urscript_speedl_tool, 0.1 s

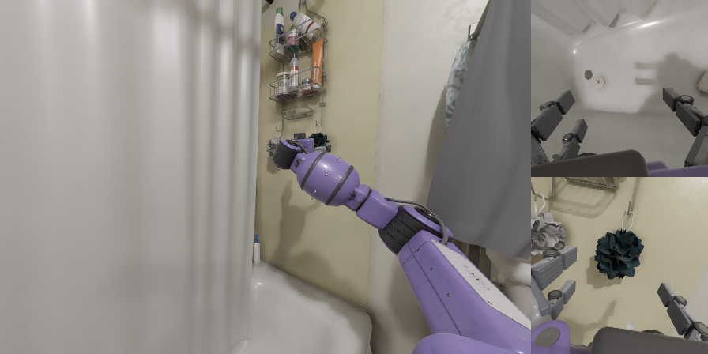R 185 -52 727, 50 -13 86, 86 0 -50, 128. L -317 662 122, -55 83 0, 47 31 82, 128. Head -50 5. Camera 1025, 0 9 100, 100 0 0

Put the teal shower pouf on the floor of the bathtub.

speedl(in_tool([0.000, 0.000, 0.000, 0.00, 0.00, 0.00]), a=5) # right
rq_move(0) # right
speedl(in_tool([0.000, 0.000, 0.000, 0.00, 0.00, 0.00]), a=5) # left
rq_move(0) # left
set_head([0.00, 0.00])
